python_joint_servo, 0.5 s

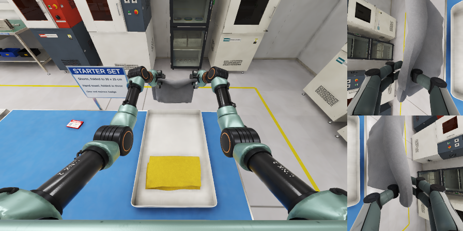R joints 51 -4 53 20 -56 -11, 821 -117 296, 71 35 -61, 65 0 76, 4, tips 0 -10 143, 12 11 146, -12 11 146. L joints 52 -8 50 16 -54 -10, 823 77 297, 71 -36 -61, -65 1 -76, 4, tips 0 10 143, 12 -11 145, -12 -11 145. Torso joints 824. Base. Head 0 50. Camera 134 0 781, 64 0 -77, 0 -100 0
right.servo_j([0.884, -0.072, 0.932, 0.351, -0.976, -0.200])
right.gripper.move(0.004)
right.move_thumb(0.000, -0.010, 0.143)
right.move_index(0.012, 0.011, 0.146)
right.move_middle(-0.012, 0.011, 0.146)
left.servo_j([0.908, -0.140, 0.881, 0.284, -0.941, -0.170])
left.gripper.move(0.004)
left.move_thumb(0.000, 0.010, 0.143)
left.move_index(0.012, -0.011, 0.145)
left.move_middle(-0.012, -0.011, 0.145)
torso.move(0.824)
base.move(0.000, 0.000, 0.000)
head.move(0.001, 0.874)

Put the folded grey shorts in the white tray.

right.servo_j([0.865, -0.065, 0.902, 0.380, -0.907, -0.241])
right.gripper.move(0.000)
right.move_thumb(0.000, 0.008, 0.134)
right.move_index(0.012, -0.002, 0.140)
right.move_middle(-0.012, -0.004, 0.140)
left.servo_j([0.893, -0.143, 0.844, 0.300, -0.863, -0.204])
left.gripper.move(0.000)
left.move_thumb(0.000, -0.006, 0.135)
left.move_index(0.012, 0.003, 0.139)
left.move_middle(-0.012, 0.002, 0.139)
